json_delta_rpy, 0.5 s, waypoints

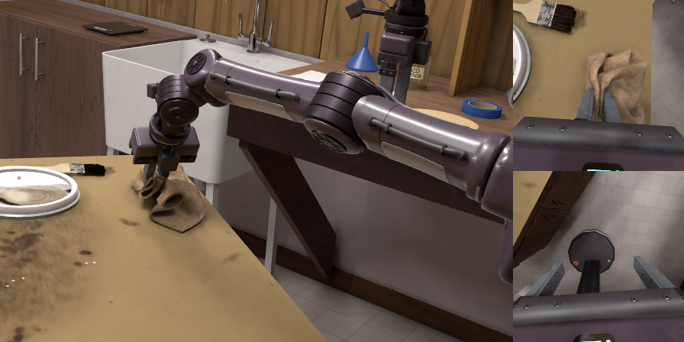R 359 -110 1165, 0 0 -100, 0 -100 0, 110. L 752 -44 958, 35 -35 -87, -71 -71 0, 13. Camera 105 1173 1492, 33 -88 -34, -92 -38 11

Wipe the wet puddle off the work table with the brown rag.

{"right": {"position": {"x": 0.2, "y": 0.5, "z": -0.1}}, "left": {"position": {"x": -1.4, "y": 2.1, "z": -1.0}, "rotation": {"roll": 0.1, "pitch": 0.1, "yaw": 0.0}, "grip": 0.06}}
